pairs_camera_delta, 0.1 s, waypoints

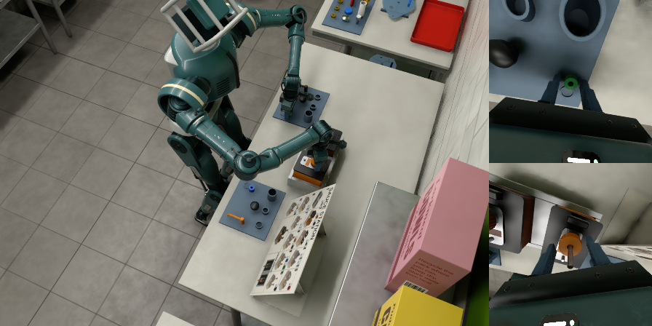R 278 -7 1769, 3 51 86, 12 85 -51, 58. L 201 -226 2060, 1 52 86, -41 78 -47, 38. Base. Camera 1679, -2 -51 -86

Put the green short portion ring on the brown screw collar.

R: position x=+0 y=+0 z=+0 rotation rx=-0.1 ry=-0.1 rz=-0.1 grip=+2
